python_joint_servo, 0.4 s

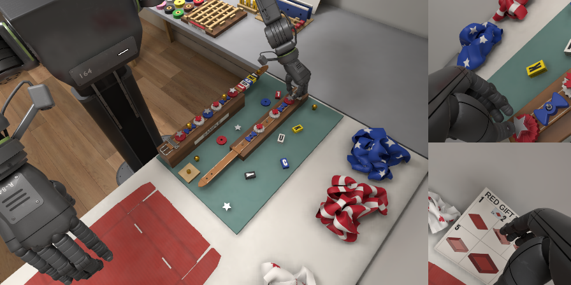R joints 128 48 -110 97 89 -71 49, 572 -220 401, 0 0 -100, 100 0 0, 81, tips 13 -10 103, 18 89 104, 3 89 105, -11 90 102, -24 88 86. L joints 89 87 -116 109 52 -34 45, 459 426 77, 0 0 -100, -100 -3 0, 6, tips 13 -30 104, 20 -48 106, 5 -49 105, -8 -34 53, -18 -33 48. Torso joints 738. Base. Camera 772 -135 723, -46 31 -83, 67 74 -9
right.servo_j([2.242, 0.840, -1.915, 1.686, 1.549, -1.247, 0.847])
right.gripper.move(0.081)
right.move_thumb(0.013, -0.010, 0.103)
right.move_index(0.018, 0.089, 0.104)
right.move_middle(0.003, 0.089, 0.105)
right.move_ring(-0.011, 0.090, 0.102)
right.move_little(-0.024, 0.088, 0.086)
left.servo_j([1.548, 1.526, -2.020, 1.909, 0.910, -0.590, 0.790])
left.gripper.move(0.006)
left.move_thumb(0.013, -0.030, 0.104)
left.move_index(0.020, -0.048, 0.106)
left.move_middle(0.005, -0.049, 0.105)
left.move_ring(-0.008, -0.034, 0.053)
left.move_little(-0.018, -0.033, 0.048)
torso.move(0.738)
base.move(0.000, 0.000, 0.000)

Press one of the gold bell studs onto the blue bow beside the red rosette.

left.servo_j([1.553, 1.380, -2.002, 1.573, 1.378, -0.485, 0.276])
left.gripper.move(0.024)
left.move_thumb(0.013, -0.021, 0.104)
left.move_index(0.020, -0.058, 0.106)
left.move_middle(0.005, -0.058, 0.105)
left.move_ring(-0.008, -0.034, 0.055)
left.move_little(-0.018, -0.033, 0.049)
